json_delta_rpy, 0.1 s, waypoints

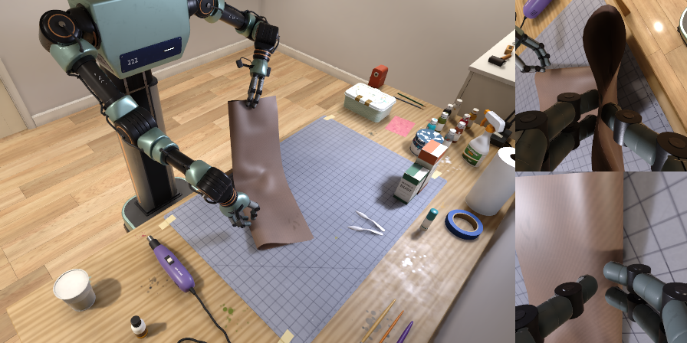R 648 -45 66, 14 44 -89, -40 -80 -46, 5, tips 0 -12 146, 12 10 147, -12 11 147. L 393 200 272, 27 -55 -79, -74 42 -53, 0, tips 0 8 147, 12 -7 148, -12 -7 148. Camera 1114 -515 916, -49 52 -70, 70 71 4

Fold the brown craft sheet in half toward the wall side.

{"right": {"position": {"x": 4.5, "y": 5.0, "z": -2.2}, "rotation": {"roll": 1.5, "pitch": -2.8, "yaw": -2.5}, "thumb": {"thumb_x": 0.0, "thumb_y": 0.1, "thumb_z": 0.0}, "index": {"index_x": 0.0, "index_y": -0.3, "index_z": -0.1}, "middle": {"middle_x": 0.0, "middle_y": 0.7, "middle_z": 0.2}}, "left": {"position": {"x": 0.2, "y": 0.2, "z": -0.1}, "rotation": {"roll": 0.3, "pitch": -0.2, "yaw": 0.6}, "thumb": {"thumb_x": 0.0, "thumb_y": -6.3, "thumb_z": -2.8}, "index": {"index_x": 0.0, "index_y": 5.9, "index_z": -2.9}, "middle": {"middle_x": 0.0, "middle_y": 6.7, "middle_z": -2.8}}}
